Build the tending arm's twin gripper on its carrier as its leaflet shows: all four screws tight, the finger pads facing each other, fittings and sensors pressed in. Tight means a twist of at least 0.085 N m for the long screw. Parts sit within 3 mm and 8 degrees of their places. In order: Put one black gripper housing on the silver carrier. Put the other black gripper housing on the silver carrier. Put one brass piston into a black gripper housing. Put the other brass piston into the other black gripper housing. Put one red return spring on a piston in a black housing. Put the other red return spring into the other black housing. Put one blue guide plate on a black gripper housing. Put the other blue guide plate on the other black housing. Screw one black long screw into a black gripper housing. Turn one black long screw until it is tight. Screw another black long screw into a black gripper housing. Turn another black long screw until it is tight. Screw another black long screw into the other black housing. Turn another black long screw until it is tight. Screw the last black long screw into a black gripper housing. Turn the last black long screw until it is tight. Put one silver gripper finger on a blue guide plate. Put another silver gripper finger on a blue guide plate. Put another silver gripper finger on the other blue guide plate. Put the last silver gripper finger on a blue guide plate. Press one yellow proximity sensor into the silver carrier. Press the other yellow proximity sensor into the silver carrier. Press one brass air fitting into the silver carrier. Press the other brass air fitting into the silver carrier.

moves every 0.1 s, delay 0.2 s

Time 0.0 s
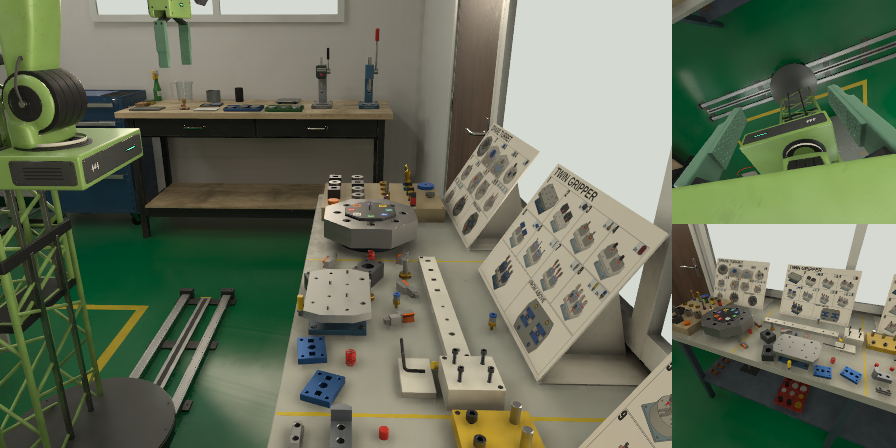C521 R413519548499600501488501401104e339367558

hold
R500501500
R500504500e500504500
R500509500e499510500
R500513500e499514500
R500517500e499517500
R500521500e501520500
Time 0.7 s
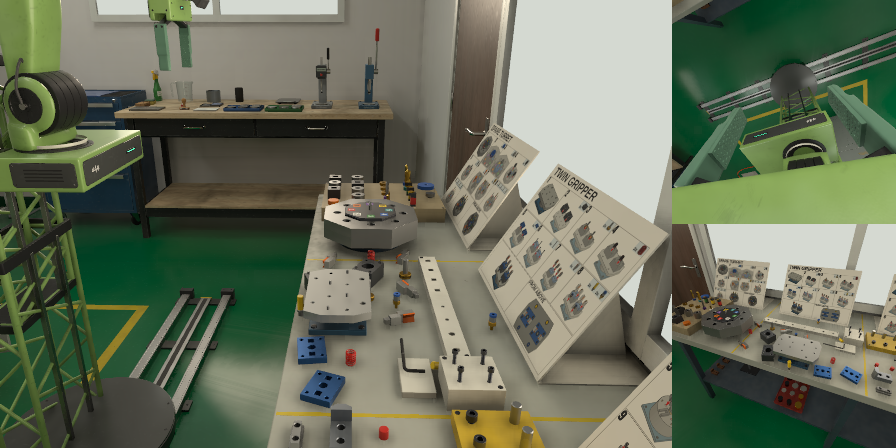C521 R413522548499600501488501401104e339371558

R500524500e504521499
R500524500e505520499
R500521500e502520500
R500519500e499520500
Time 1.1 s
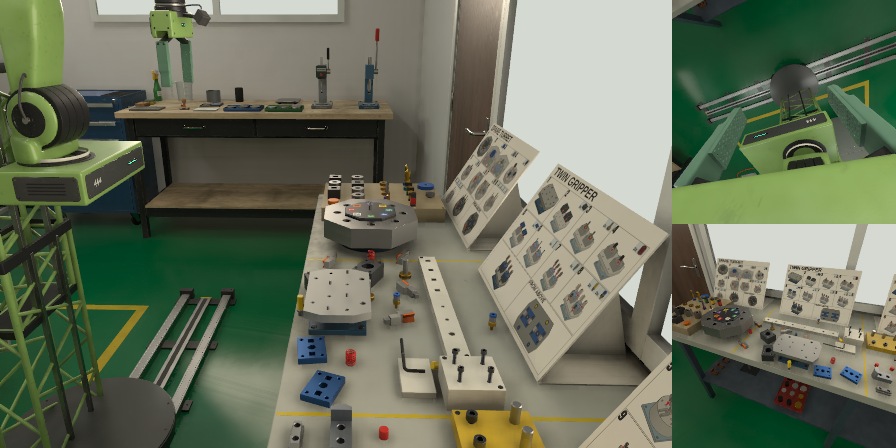C521 R413532548499600501488501401104e341380558

R500519500e499520500
R501521500e501520500
R500521500e501520500
R500520500e499520500
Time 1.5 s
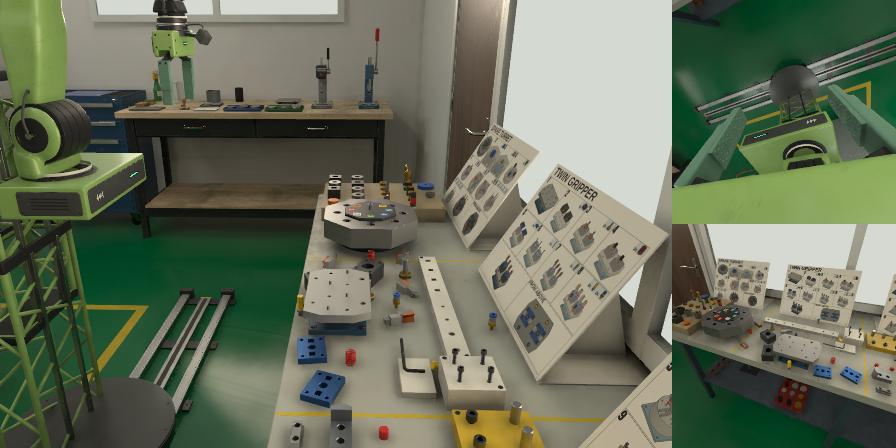C521 R413541548499600501488501401104e341388558

R500520500e499521500
R500520500e498521500
R500521500e499521500
R500521500e501521500
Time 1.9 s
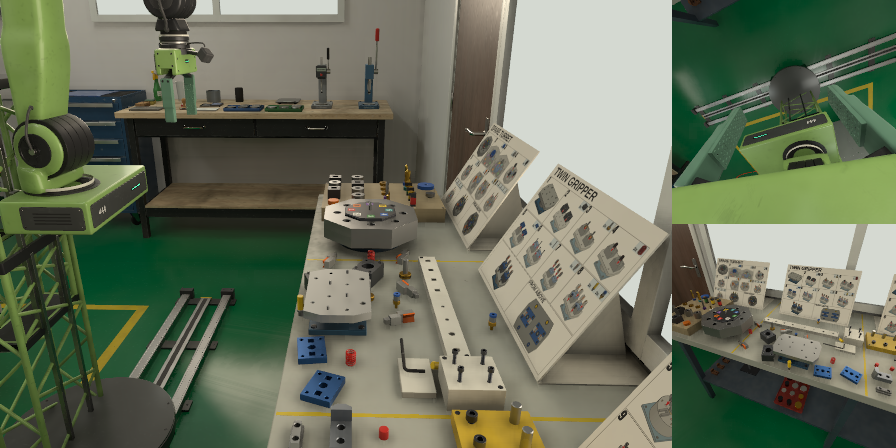C521 R413551548499600501488501401104e341398558

R500520500e500520500
R500519500e499520500
R500520500e500520500
R500521500e501520500
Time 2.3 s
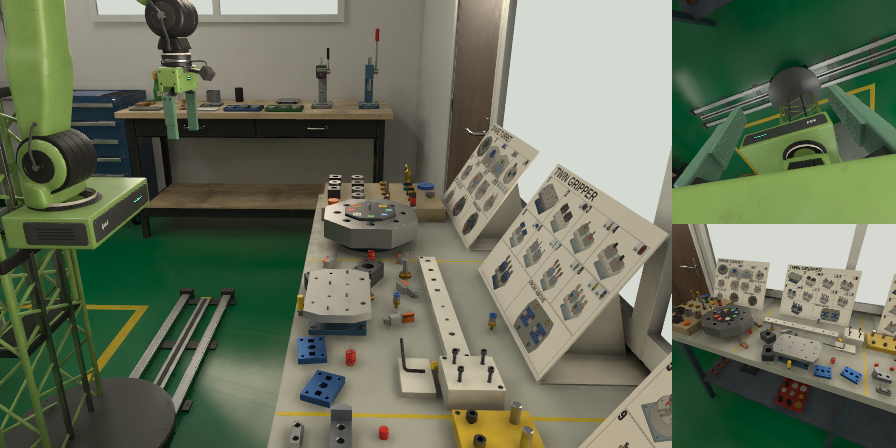C521 R413559548499600501488501401104e341407558

R500520500e499520500
R500520500e500521500
R500520500e500520500
R500520500e500520500
